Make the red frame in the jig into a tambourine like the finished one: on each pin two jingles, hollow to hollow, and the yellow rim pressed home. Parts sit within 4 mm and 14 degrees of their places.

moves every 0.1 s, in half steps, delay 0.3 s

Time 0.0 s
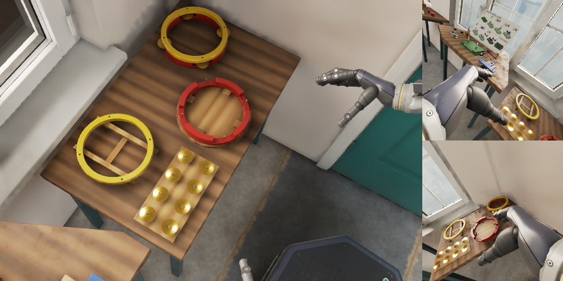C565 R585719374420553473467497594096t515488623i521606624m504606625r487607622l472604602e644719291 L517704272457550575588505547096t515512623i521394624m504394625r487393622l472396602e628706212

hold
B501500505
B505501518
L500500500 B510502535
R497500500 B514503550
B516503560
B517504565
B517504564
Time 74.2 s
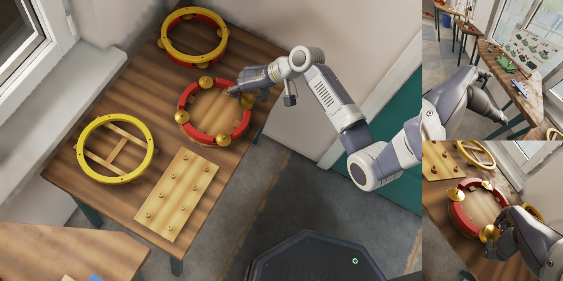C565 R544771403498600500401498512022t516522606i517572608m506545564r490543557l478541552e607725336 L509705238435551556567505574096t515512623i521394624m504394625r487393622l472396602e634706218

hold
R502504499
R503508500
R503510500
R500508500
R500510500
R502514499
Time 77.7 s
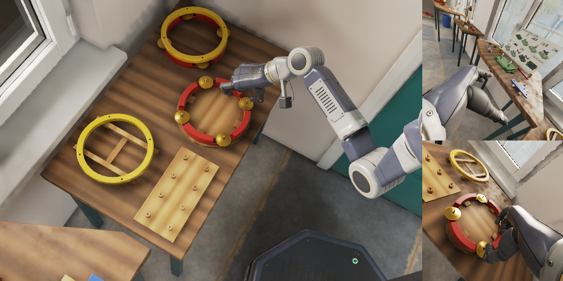C565 R538761399493600502402492517031t516515608i516579608m506544574r490540566l479540559e608725333 L509705238435551556567505574096t515512623i521394624m504394625r487393622l472396602e634706218

hold
R503500500
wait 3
Rt500500501i500501502m500500501
Rt501496508i500507510m499501512r500499505l500499501
Rt504487514i502517516m498512533r499501525l501497514
Rt500479513i503520512m498541546r497527549l499509538
R500498500t498479506i505514505m499554536r497557547l495541546
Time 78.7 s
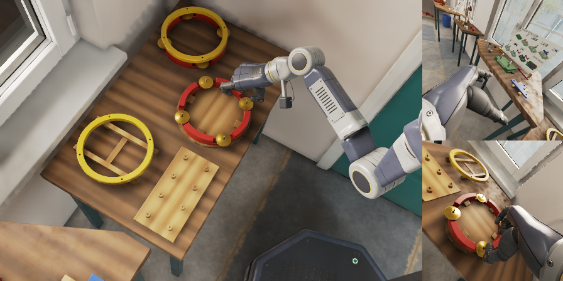C565 R538762399493600502402492517032t516515608i516579609m506544574r490540566l479540559e608725333 L509705238435551556567505574096t515512623i521394624m504394625r487393622l472396602e634706218

Rt500486501i504505501m500542515r499556526l492566524
Rt499494499i502504499m500525501r500538504l494549504
Rr500518498l499522495
Rl500505498
R496498495t499511501i500490501m500492500r500494499l501493503
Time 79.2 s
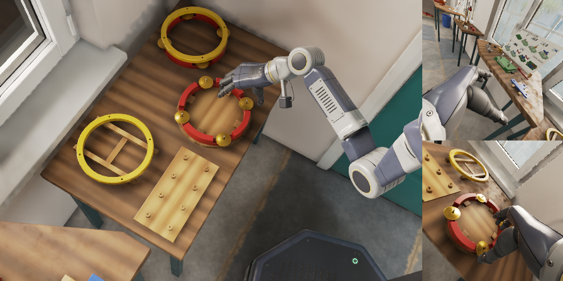C565 R538762399493600502402492517095t516489623i520603625m504595626r487589623l474579609e608725333 L509705238435551556567505574096t515512623i521394624m504394625r487393622l472396602e634706218

R486498486500502503500t499518501i500483501m500487500r500488500l500491504
R467498472501504504500t499516501i500486501m500487500r500488500l500492504
R447498458502506506500t500514500i500488500m500488500r500488500l500491502
R432498445502508509500t500514500i500488500m500488500r500488500l500486501
R424498441502508509500t500513500i500489500m500488500r500488500
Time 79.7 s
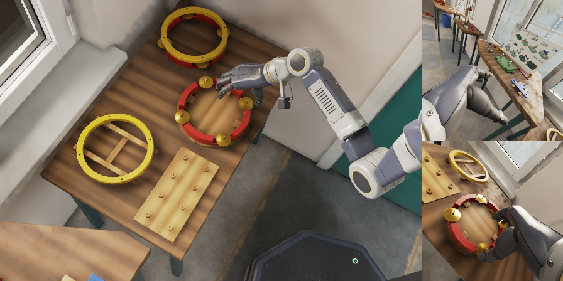C565 R537762398492600502402492518082t515499624i521595625m504597625r487598622l473594607e608725332 L509705238435551556567505574096t515512623i521394624m504394625r487393622l472396602e634706218

R421498438502506509500t500510500i500489500m500488500r500488500l500494498
R420498436502506509500t500502500i500495500m500490500r500489500
R420498436502508509500t500501500i500495500m500495500r500495500l500496500
R421498438503508510500t500498500i500499500m500501500r500497500
R421498438503508510500t500504500i500497500m500500499
